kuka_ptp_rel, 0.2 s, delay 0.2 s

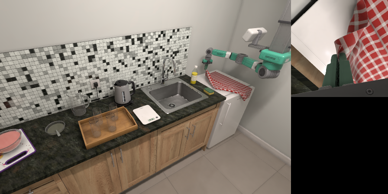R joints 27 87 -85 54 85 -93 52, 656 -1 1001, -1 1 -100, -42 -91 0, 3. Torso joints 153. Base. Camera -566 1566 1837, 72 -41 -57, -50 -87 -1

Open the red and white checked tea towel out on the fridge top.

PTP_REL {A1 -5.00, A2 -2.34, A3 -0.39, A4 -6.21, A5 -2.41, A6 4.98, A7 -7.52}
GRIP(2.9)
